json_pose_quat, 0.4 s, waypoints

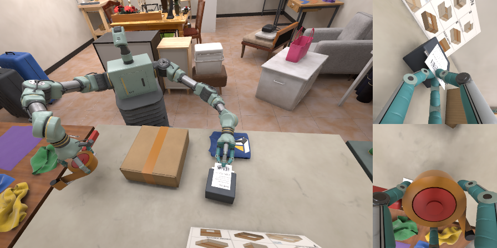R 577 -322 939, -1 0 -100, 80 -60 0, 100, tips 0 -59 147, 52 27 147, -51 26 147. L 795 277 875, 79 -55 -28, 23 -16 96, 0, tips 0 10 146, 6 -3 146, -6 -3 147. Base. Camera 1132 23 1561, -68 20 -71, 34 94 -7
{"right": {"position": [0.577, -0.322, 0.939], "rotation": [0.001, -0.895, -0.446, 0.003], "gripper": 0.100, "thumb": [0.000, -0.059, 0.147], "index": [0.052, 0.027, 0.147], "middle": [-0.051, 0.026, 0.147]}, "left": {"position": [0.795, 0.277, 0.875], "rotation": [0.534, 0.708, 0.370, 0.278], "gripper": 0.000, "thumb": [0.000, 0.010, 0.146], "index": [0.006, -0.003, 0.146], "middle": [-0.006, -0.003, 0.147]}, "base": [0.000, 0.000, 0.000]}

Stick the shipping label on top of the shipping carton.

{"right": {"position": [0.577, -0.322, 0.941], "gripper": 0.085, "thumb": [0.000, -0.026, 0.143], "index": [0.020, 0.004, 0.140], "middle": [-0.019, 0.001, 0.139]}, "left": {"position": [0.795, 0.278, 0.877], "rotation": [0.533, 0.708, 0.370, 0.279], "gripper": 0.009, "thumb": [0.000, -0.006, 0.137], "index": [-0.013, 0.007, 0.132], "middle": [0.016, 0.009, 0.131]}}
